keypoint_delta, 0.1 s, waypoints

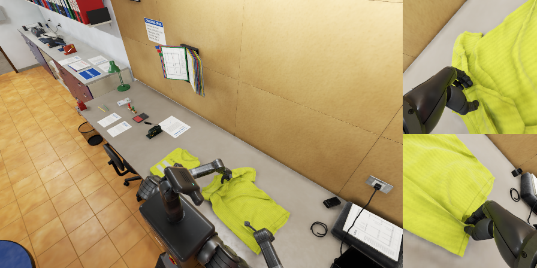R 280 1329 477, -15 98 -14, 70 21 69, 0, tips 16 40 124, 21 51 126, 5 47 126, -12 46 122, -28 88 110. L 104 1313 902, -19 97 -15, -74 -24 -63, 42, tips 15 -18 124, 21 -75 125, 4 -76 125, -12 -75 122, -27 -77 109. Base. Camera 1359, -4 68 74, 100 6 0

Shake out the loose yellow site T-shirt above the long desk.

R500500500t505539476i497474487m501489493r500500500l500501500 L474453501519508511511498509t500500500i500500500m500499500r500500500l499500500 B500500500
